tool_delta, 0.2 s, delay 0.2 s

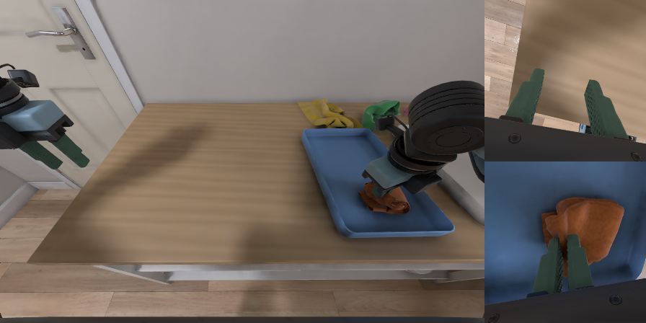R 320 321 194, 26 96 7, 93 -27 26, 7. L -361 250 220, 0 100 0, 100 0 8, 45. Base. Head 0 49. Camera 1141, 0 75 66, 100 0 0

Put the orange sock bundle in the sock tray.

R500487516491499502501 L500500500 B500500500 E500500
